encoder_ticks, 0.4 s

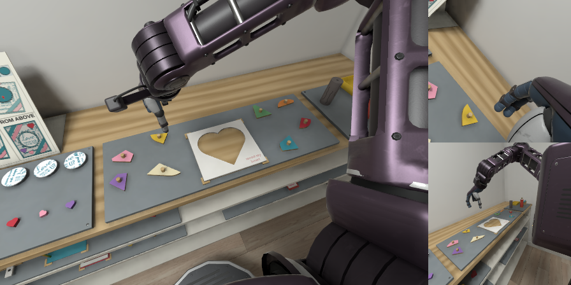R joints 133 29 -123 125 75 -57 91, 454 -31 220, 0 0 -100, 99 17 0, 63, tips 13 1 105, 20 75 106, 5 78 105, -8 34 56, -18 32 50. Torso joints 630. Base. Head -22 52. Camera 121 -30 524, 57 -23 -79, -37 -93 0
3558,2375,650,3470,2906,1403,3080,63,13,1,105,20,75,106,5,78,105,-8,34,56,-18,32,50,630,0,0,2048,1799,2640

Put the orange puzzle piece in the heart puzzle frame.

3544,2526,613,3473,2880,1406,2955,31,13,17,105,20,63,106,5,63,105,-9,34,56,-18,32,51,631,0,0,2048,1799,2640
